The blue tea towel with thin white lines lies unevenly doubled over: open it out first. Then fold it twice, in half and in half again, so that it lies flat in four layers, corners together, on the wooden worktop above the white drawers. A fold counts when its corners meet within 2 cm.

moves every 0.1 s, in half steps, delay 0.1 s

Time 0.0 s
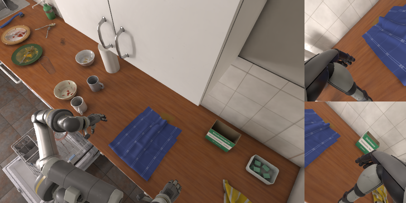C559 R513725270500600500564500577081t513490603i518589604m503590605r489590602l476588586e527728193 L423741355500600500436500423080t513510603i518411604m503410605r489410602l476412586e342734365

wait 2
Li501500500r500509501l500502501
Lm501500500r500536496l502520506
Li502500500m502500500r502554473l505545497
Lr502545457l506552473
Lr502521461l504534460
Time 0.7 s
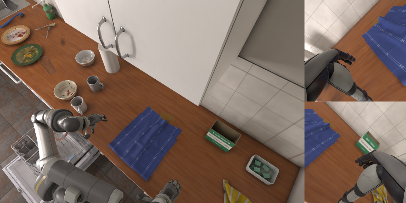C559 R513725270500600500564500577081t513490603i518589604m503590605r489590602l476588586e527728193 L423741355500600500436500423080t513510603i519411604m504410605r489446597l478433591e342734365

hold
Ll500500487
Lr500500498l500499497
Lr500500498l500500498
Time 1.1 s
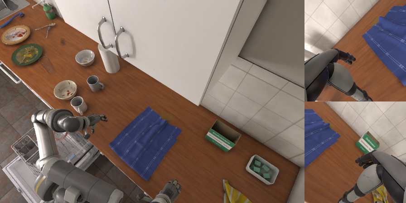C559 R513725270500600500564500577081t513490603i518589604m503590605r489590602l476588586e527728193 L423741355500600500436500423080t513511603i520411604m505411605r491467558l482468552e342734365

Ri501500500r500491501l500498501
Rm501500500r500464495l502480506 Lr500500498
Ri502500500m502500500r502446473l505455497
Rr502456456l506448473
Rl504466460
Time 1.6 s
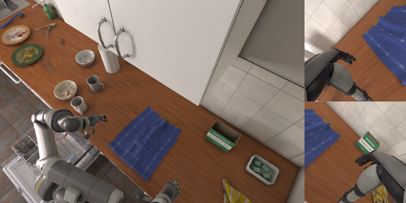C559 R513725270500600500564500577081t513490603i519589604m504590605r489554597l478566591e527728193 L423741355500600500436500423080t513511603i520411604m505411605r491467556l482468550e342734365

hold
Rl500500488
Ri500499501r500500495l500501495 Li500502501
R503500510t500503501i500494501m500496500 L506500504t500496501i500506501m500504500
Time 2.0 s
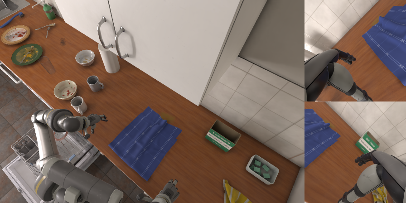C559 R513725270500600500564500577081t513489603i520589604m505590605r491533559l482532553e527728193 L423741355500600500436500423080t513511603i520411604m505411605r491467556l482468550e342734365

R506502526t500507501i500490501m500493500e512498523 L519500511t500493501i500510501m500507500
R512506549t500510501i500489500m500490500 L536502521t500490501i500511500m500510500
R517510573t500511500m500489500 L551504532t500490500i500510500m500511500
R520514587t500511500i500494499m500489500 L561506538t500489500i500510500m500511500
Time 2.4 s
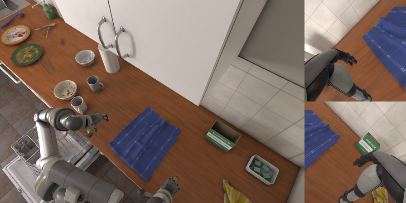C559 R514726274500600500564500577076t513494604i520580607m505585605r491533555l482533550e529727199 L426741357500600500436500423075t513505604i520419606m505416605r491467556l482468550e347735367

R523520595t500511500i500493500m500489500 L569508541t500489500i500511500m500511500e553498514
R525528600t500511500i500490500m500489500 L573512545t500489500i500511500m500511500
R525530598t500511500i500489500m500489500 L571514545t500488500i500510500m500511500
R525536598t500501500i500499500m500498500 L569518545t500490500i500505500m500505500
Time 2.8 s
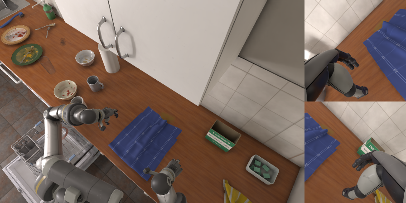C559 R519730296500600500564500577048t513509605i520569605m505569605r491533555l482533550e532725214 L442743367500600500436500423046t513491604i520434605m505431605r491467556l482468550e359735370

R525538596t500511499i500495500m500495499r500501499 L571520545t500497500i500503500m500505500
R525540594t500499500i500498500m500498500r500501500 L569520545t500497500m500504500
R525542592t500503500i500495500m500495500 L567524545t500497499i500503499m500503499
R525548592t500502500m500499500 L567526545t501487497i500507498m500506498r500500498l501499498e552506502
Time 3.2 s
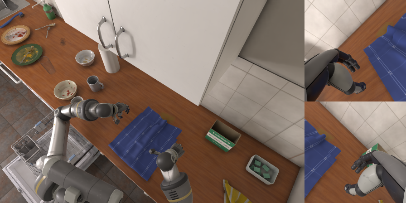C559 R525738318500600499564501577033t513518604i520563605m505563605r491534555l482533550e534727231 L458747377500600500436500423031t513483605i520440606m505439605r491467556l482468550e371737373

R525550590t501518496i499491498m500493498r500500499l501500499 L569528545t500501500i500501500m500501500r500499500l500499500e552504500
R525550588t500501500i500499500m500499500r500500501l501500500 L567530545t500495499i500502500m500503500r500499499l500500499e554506498
R524552586t500502500i500498500m500498500r500500501 L565534545t499505501i500496501m500498501r500500501l500500501
R524558580t499493502i501503501m500502501r500500501l500500501 L561542544
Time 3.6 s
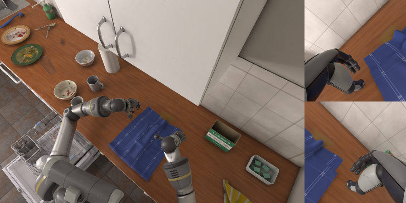C559 R530749338500600499564501577019t513526603i519556604m505558604r491534555l482533549e532731246 L473754387500600500436500423023t513478604i520443605m505442605r492466555l482467550e383739373

R523564572 L557548540
R518560561 L549548535
R513550547 L538540527
R510536533t500499500 L525532518
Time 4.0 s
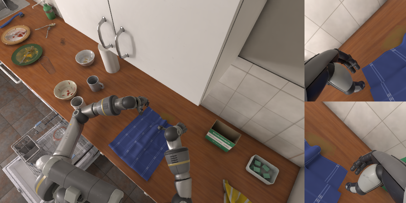C559 R535763354500600499564501577027t512520605i520559605m505559605r492534556l482533550e529736259 L486764396500600500436500423027t512480604i520441605m505441605r492467556l482467550e394743371

R508524522 L517522513
R505514512 L511512507
hold
hold
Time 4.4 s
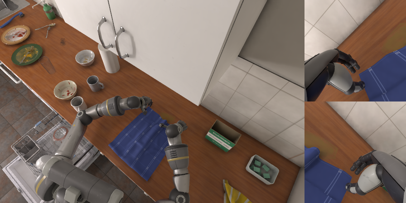C559 R537769360500600500564500577028t512519605i520559605m505559605r492534556l482533550e527739263 L490769399500600500436500423027t512480604i520441605m505441605r492467556l482467550e398745370

R498502500 L500502500
R500510500 L500512500
R500520500 L500520500
R500526500 L502524500
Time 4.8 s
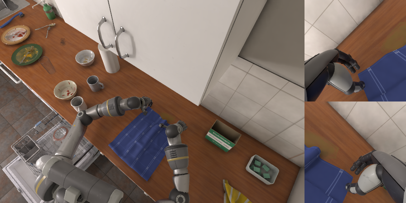C559 R537770360500600500564500577028t512519605i520559605m505559605r492534556l482533550e527739264 L490771399500600500436500423027t512480604i520441605m505441605r492467556l482467550e398746370

R500526500 L502526500e498504500
R500520500 L502522500
R500512500 L500512500500498500500
R500506500 L500508498
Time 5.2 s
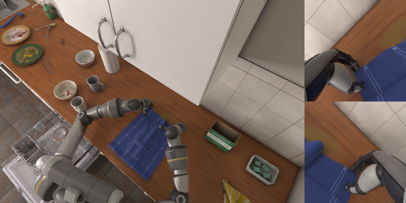C559 R537775360500600500564500577028t512519605i520559605m505559605r492534556l482533550e527742263 L490775399500600500436500423027t512480604i520441605m505441605r492467556l482467550e398747370

hold
R500500500 L500500500
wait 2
R500502500 L500502500
R500504500
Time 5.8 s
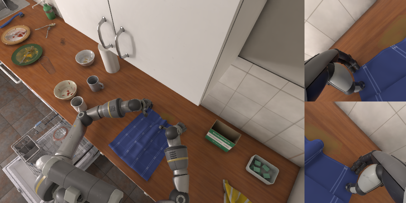C559 R537776360500600500564500577028t512519605i520559605m505559605r492534556l482533550e527742263 L490776399500600500437500422027t512480604i520441605m505441605r492467556l482467550e398748370

L500504500
R500502500
hold
hold
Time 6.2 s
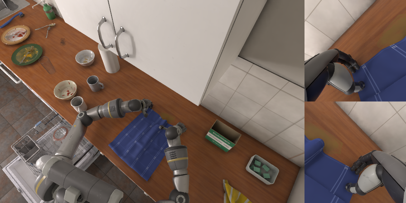C559 R537777360500600500564500577028t512519605i520559605m505559605r492534556l482533550e527743263 L490777399500600500437500422027t512480604i520441605m505441605r492467556l482467550e398748370

hold
Rt500505500i500496500m500497500 Lt500497500i500503500m500503500
Rt500506500i500495500m500495500 Lt500496500i500505500m500505500
Rt500506500i500494500
Rt500505500i500494500m500495500 Lt500497500i500505500m500505500
Rt500505500i500494500m500495500 Lt500497500i500505500m500505500
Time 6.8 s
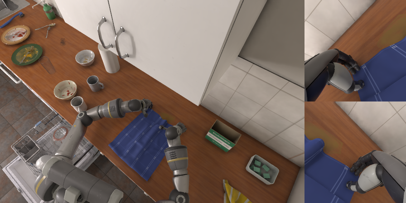C559 R537777360500600500564500577019t512524605i520555606m505555605r492534556l482533550e527743263 L490777399500600500437500422020t513477604i520445605m505445605r492467556l482467550e398748370

Rt500505500i500494500m500495500 Li500505500
Rt500505500i500494500m500495500 Lt500497500i500505500m500505500
Rt500505500i500494500m500495500 Lt500497500i500505500m500505500
Rt500505500i500494500m500495500 Lt500497500i500505500m500505500
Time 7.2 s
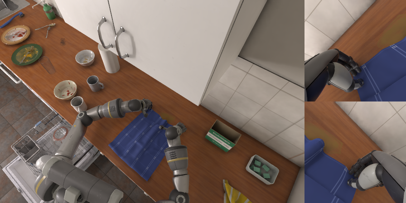C559 R537777360500600500564500577008t512529605i520549606m505550605r492534556l482533550e527743263 L490777399500600500437500422013t513475604i520450605m505449605r492467556l482467550e398748370

R500502500t500506500i500493499m500495500 Lt500497500i500505500m500505500
R500504500t500506500i499493498m500495500 Lt500497501i500505500m500505500
Rt500506500m500495500 Lt500496501
R500504500t500506499m500495500 L500502500t500496500
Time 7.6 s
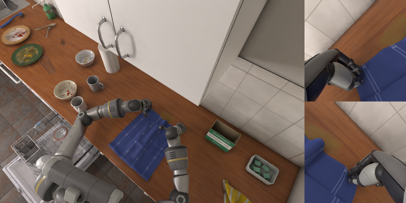C559 R537777360500600500564500577000t512534605i521542606m505544605r492534556l482533550e527743263 L490777399500600500437500422003t513471604i520455606m505455605r492467556l482467550e398748370

R502506500t501506498i499497499m500497499 L500504500t500494500
Rt502512496i498494498m500495498r500500499l500500499 L500504500t500496499i500503499m500501500
R500506500t502518493i497492496m499493496r500500497l500500498 L500506502t501491497i499506498m500504498r500499498l500500499
Rt502520493i496491496l501500498 L500506502t501486494i497509496m499508496r500500497l500500498
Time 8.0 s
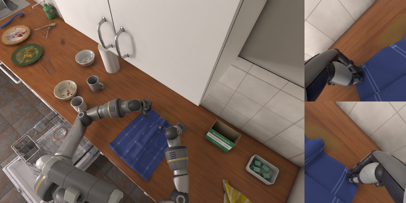C559 R537777360500600500564500577000t512536605i521540605m505541606r492534556l482533550e527743263 L490777399500600500437500422000t513467605i520458606m505458605r492467556l482467550e398748370

Rm499493496l501500498 Lt502485494i497509496l501500498
R500506500r500500498l501501498 Lr500500498l501500498
Rr500500498 L500506502r500500498l501499498
Rr500500498l500500498 Lr500500498
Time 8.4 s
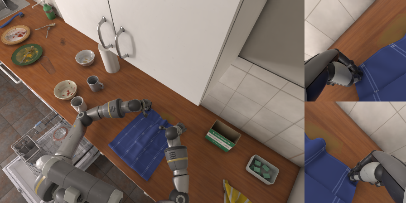C559 R537777360500600500564500577000t513539605i520541605m505539605r492534553l483533547e527743263 L490777399500600500437500422000t513464604i521461605m504461604r492466553l482467548e398748370

R502508502r500500498l500500498 Lr500500498l500500498
Rr500500498 Lr500500498l500500498
Rr500500498l500500498 Lr500500498
Rr500501498 Lr500500498l500500498
Rl500501498 Lr500499498
Ll500499498
R500502500t501514495i498492497m499497498l500501500 L500500502t501490496i497505498m500504498l500499500
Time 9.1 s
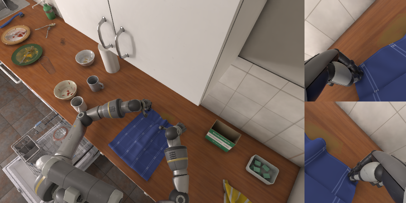C559 R537777360500600500564500577000t513539605i519541605m505539604r492535548l482534543e527743263 L490777399500600500437500422000t513463604i521461605m504461604r492466548l482466544e398748370

R500492500t500500499i501502500m500506500r500500502l500500501 L500492502t500501499i499496500m501494500r500500503l500500502
R502488500t500486500i502512501m500514500r500499506l500499504 L500486500t500513501i500485501m500483502l501502506
R500490500t500483500i500516500m500517501r500499505l501498506 Lt500517501i500481501m500480502r500501506l500501504
Rt500483500i500514500m500515501 Li500485500m501485501
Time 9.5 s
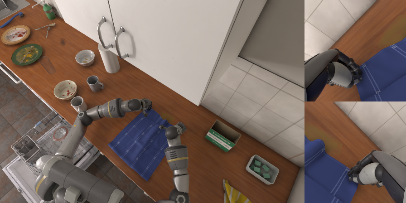C559 R537775360500600500564500577000t513535605i521547607m505546604r492534552l482534546e528742263 L490775399500600500437500422004t513469604i521453605m504451605r492466551l482467547e398748370

Rt500488500i499510499m500510501r500500502 Li499491500r500500504l500500502
Rr500500502
Rl500500501
Lt500501500
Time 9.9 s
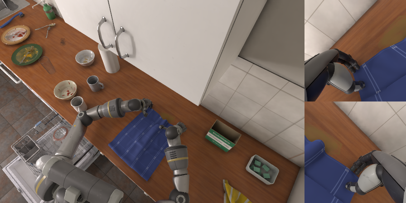C559 R537775360500600500564500577027t513520605i520559605m505559605r492534555l482533549e527742263 L490775399500600500437500422027t513480605i520440605m505441605r492466555l482467549e398748370

hold
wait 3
R502504496 L502506502
R504508494 L504510504498502500500
R506510494 L502510504
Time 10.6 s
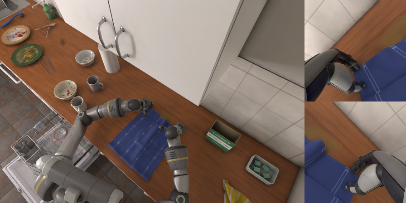C559 R537776360500600500564500577028t513519605i520560605m505560605r492534555l482533550e528742263 L490775399500600500437500422028t513481605i520440606m505440605r492466556l482467550e398748370

L500506504
R502502498500498500500
hold
hold
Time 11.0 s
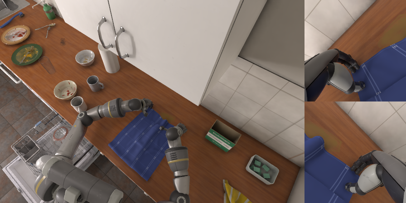C559 R537777359500600500563500578028t513519605i520560605m505560605r492534555l482533550e528743262 L491777400500600499436500423028t513481605i520440605m505441605r492466556l482467550e398748370

hold
R500504500 L500504500
L500506500
R500506500
R500508502 L502508500i500501500
Rt499500500
hold
Li501500500m500499500
L500508500
hold
Rt500504500i500497500m500497500 Lt500496500i500504500m500503500
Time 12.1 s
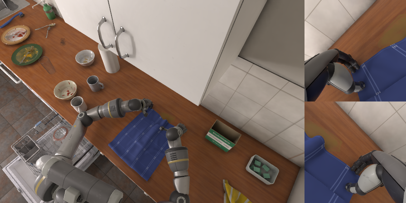C559 R537777359500600500563500578028t512519605i520560605m505560605r492534555l482533550e528743262 L491777400501600500436500423028t513481604i520440605m505440605r492466556l482467550e398749370

Rt500506500i500495500m500495500 Lt500495500i500505500m500504500
Lt500495500m500504500
Rt500506500i500495500m500495500 Lt500495500i500505500m500504500
Rt500505500i500495500m500495500 Lt500495500i500505500m500504500
Rt500506500i500495500 Lt500495500i500505500m500504500
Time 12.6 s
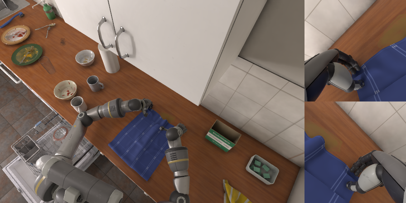C559 R537777359500600500563500578019t512523605i520555605m505555605r492534555l482533550e528743262 L491777400501600500436500423019t513477605i520445605m505445605r492466556l482467550e398749370

Rt500506499i500495500m500495500 Lt500495500i500505500m500504500
Rt501507499i500495500m500495500 Lt500495500i500505500m500504500
Rt501506499i500495500m500495500 L502510502t500494500i500505500m500504500
R502506500i500494500m500495500 Lt500494500i500506500m500504501
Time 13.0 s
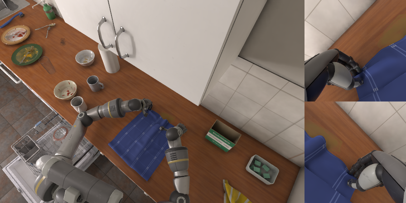C559 R537777359500600500563500578008t512529605i520549605m505549605r492534555l482533550e528743262 L491777400500600500436500423009t512472605i520451605m505449605r492466556l482467550e398749370

Rt500504500i500494500m500495500 Lt500494499i500506500m500505500
R500508500i500494499m500495500 L500508502t500493499i500506499m500505500
Rt500504500i500494498m500495500 Lt500493500i499506499m500506500
Rt500506500m500494500 Lt500496500
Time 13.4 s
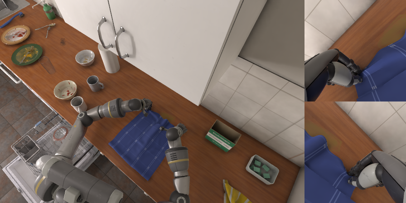C559 R538777359500600500563500578000t513532605i520544606m505544606r492534555l482533550e528743262 L491777400500600500436500423000t512468605i521456606m505454605r492466556l482467550e398749370

Rt500506498i498497499m500497498 L500510500t500498499m500506500
Rt501514495i497494498m499494496r500500498l500500498 Lt501490497i499504498m499505498
Rt502520492i496491496m499491494 Lt502483495i498506497m499507496r500500498l500500499
Rr500500497l501500498 Lt503476493i497508497m499508495l501500498
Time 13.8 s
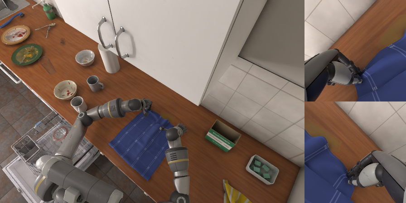C559 R537777359500600500563500578000t512531605i520541605m505543606r492534555l482533550e528743262 L491777400500600500436500423000t512469606i520460605m506458606r492466556l482467550e398748370

R502510502i497491496m499491496l501500498 Lt503476492m499509495r500500497
Rr500500498 Ll501500498
Rr500500498l500500498 Lt502477492r500500498l500500498
Rr500500498l500500498 Li496510496r500500498l500500498
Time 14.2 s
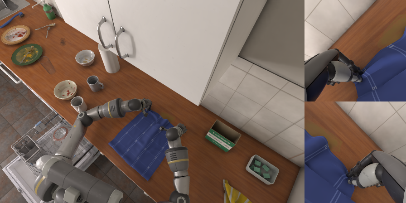C559 R537777359500600500563500578000t512532605i520541605m505542605r492534552l483533547e528743262 L491777400500600500436500423000t512467606i521459605m506457606r492466553l483467548e398749370

Rr500500498 Lr500500498l500500498
Rr500500498l500501498 Lr500500498
Rr500500498 Lr500500498l500499498
R500502500r500501498 L498502500r500500498
R500488496502502498500l500501499 L494488498502500500500r500499498
R495464488504502496500 L483464493504498498500l500499499
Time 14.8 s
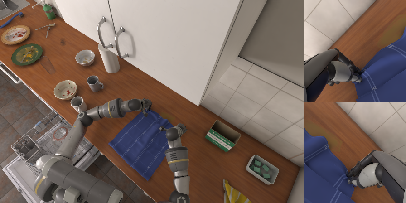C559 R537777359500600500563500578000t512532605i520541605m504541605r492534549l482534544e528743262 L491777400500600500436500423000t511467606i519459605m506457606r492466549l482466544e398748370

R490434477508500493500r499501499l500501499 L473436482508498493500
R484424469510500493500 L464424477511500491500r499499499
R481430465511500491500 L460432475511500491500l500499499
R482446467509500491500r500501499 L464446477510500493500e458478507
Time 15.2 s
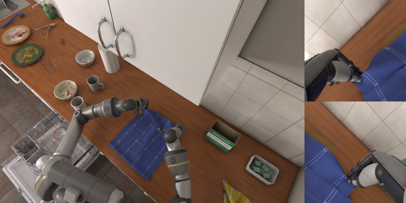C559 R536766355504600505563494577000t512532605i520541605m504541605r492535548l482535543e530738256 L486766397504600504437506423000t511467606i519459605m506457606r492465548l482465543e392745372

R484462473508500493500 L473462482508500493500r500499499e468482504
R489478483506500496500 L483476489
R498492494
L500502500500500500500
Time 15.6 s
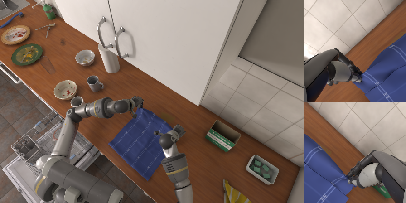C559 R532755349510599512563485576000t512532605i520541605m504541605r492536547l482535543e532735250 L479755393509599512438515423000t511467606i519459605m506457606r491464547l482465543e385741373

hold
R498500500
hold
L500502500
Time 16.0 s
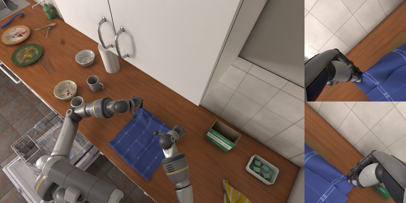C559 R532754348510599512563484576000t512532605i520541605m504541605r492536547l482535543e532735250 L479754392510599512438515423000t511467606i519459605m506457606r492464547l482464542e384741373

hold
hold
hold
hold
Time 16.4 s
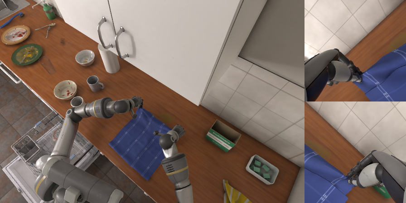C559 R532754348510599512563484576000t512532605i520541605m504541605r492536547l482535543e532735250 L479754392510599512438515423000t511467606i519459605m506457606r492464547l482464542e384741373

hold
R493492490502500500500 L491490491502500500500
R482478477504500498500 L480478479504500498500
R469460464506500494500 L465460466506500494500
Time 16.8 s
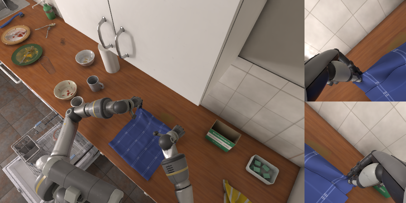C559 R531753347510599513563483576000t512532605i520541605m504541605r492536547l482535543e532735249 L478753391510599513438516423000t511467606i519459605m506457606r492464547l482464542e384741373

R461448455508500493500 L457448457508502493500
R456440447509500491500 L450442452511500491500
R454436443511500491500 L450436448513500489500e460472497
R452432443513500489500 L448432448513500489500
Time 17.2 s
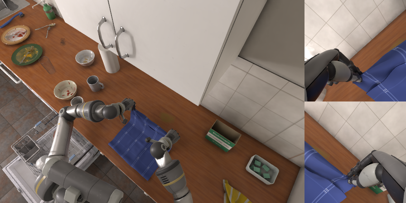C559 R524743338516597519562476575000t512532605i520541605m504541605r492536547l482535543e533730243 L469743383515597519439524425000t511467606i519459605m506457606r492464547l482464542e376738373

R452430445515500487500 L450430448515500489500
R456430447515500487500 L452432449517500489500
R456428449517500487500 L452428449517500487500
R456426449519500485500 L452426449517500485500e473466492
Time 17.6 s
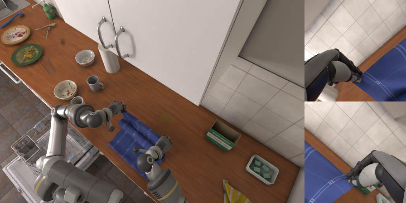C559 R513727326525592530559461571000t512532605i520541605m504541605r492536547l482535543e533724236 L459727372524592530441539429000t511467606i519459605m506457606r492464547l482464542e369731372

R456426451519500485500 L454426451519500483500e473464490
R458426453521500482500 L457426455523500482500
R461426457523500480500 L459426457525500480500
R463428459525500480500e487464483 L461428459525500480500
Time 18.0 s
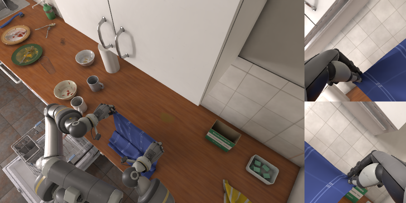C559 R503708315537581545551441562000t512532605i520541605m504541605r492536547l482535543e531717231 L448708360538580546449559438000t511467606i518459605m506457606r492464547l482464542e363724370

R463430461524500478500e487464483 L465430460525500480500
R465430462524500478500e490476499 L467430462525500480500
R465428466525500480500e493482511 L467428464525500480500
R468424468525500480500 L467424466525500480500
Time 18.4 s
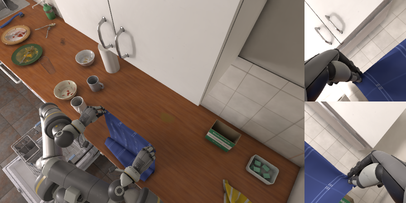C559 R495691306549564560540423549000t512532605i520541605m504541605r492536547l482535543e528710229 L440692351549563560460577451000t511467606i518459605m506457606r492464547l482464542e361718367

R467420466524500478500 L467420466524500478500e485466485
R467416466526500478500e486474505 L467416466526500478500e487468487
R468414470525500480500e487478519 L468414468527500480500e497472490
R472414474523500480500e485474513 L472414474525500480500e518482495
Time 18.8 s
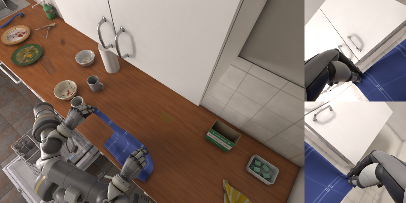C559 R489675300557545569528411535000t512532605i520541605m504541605r492536547l482535543e526704230 L434675345557545569472590466000t511467606i518459605m506457606r492464547l482464542e358711364

R474412474523500480500e485476513 L474412474523500480500e524480496
R476410472523500482500e485478519 L476412474521500482500e534480496
R476410476521500484500e483476517 L476410476519500485500e534476496
R478410478517500485500e482476525 L480410475517500487500e541472489
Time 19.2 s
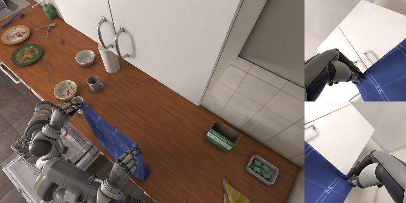C559 R482652293562522575514402517000t512532605i520541605m504541605r492536547l482535543e522699234 L427652338562521576486598484000t511467606i518459605m506457606r492464547l482464542e363706363

R480408475515500487500e480476526 L480406475515500487500e549470490
R482410477513500489500e476474530 L482410479513500489500e547468485
R484414479511500491500e475476540 L482414479511500491500e543468481
R487426485510500493500e475482544 L485426483509500491500e541472483
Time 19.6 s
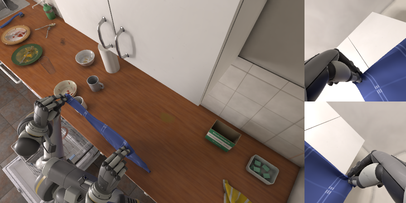C559 R479634289563509577506400507000t512532605i520541605m504541605r492536547l482535543e517693239 L424634334563509577494600493000t511467606i518459605m506457606r492464547l482464542e373699360

R491442489508500495500e477486540 L491442489508500493500e537478483
R496460494504500496500e482490529 L495458492e529484488
R496472496e487492521 L496472494502500498500e521488488
R496486496504500498500 L498486496502500498500e510496497
